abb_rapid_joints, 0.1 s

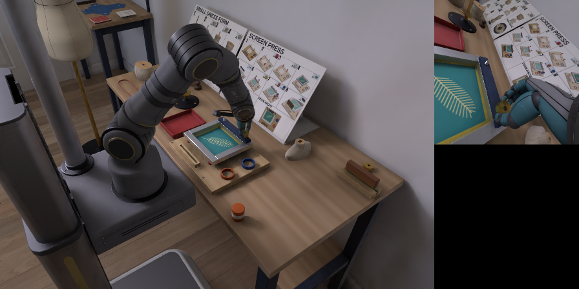R joints 43 34 46 124 16 3 -59, 465 71 78, -2 0 -100, 81 58 -1, 23, tips 11 21 104, 18 56 105, 3 58 105. Torso joints 531. Base. Camera -99 -613 762, 42 64 -64, 83 -56 0
MoveAbsJ [42.6,33.7,45.7,124.2,16.0,3.4,-59.0], vmax, fine, tool0;
g_MoveTo 22.7;
Set_thumb [10.9,21.4,104.1];
Set_index [18.1,55.5,105.0];
Set_middle [2.9,57.8,104.9];
Set_torso [530.8];
Set_base [0.0,0.0,0.0];

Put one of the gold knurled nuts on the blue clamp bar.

MoveAbsJ [11.6,23.1,23.2,129.8,56.6,-16.0,-52.7], vmax, fine, tool0;
g_MoveTo 7.9;
Set_thumb [13.4,37.1,99.6];
Set_index [17.4,46.9,102.2];
Set_middle [3.3,51.9,103.1];
Set_base [-0.2,0.0,0.0];
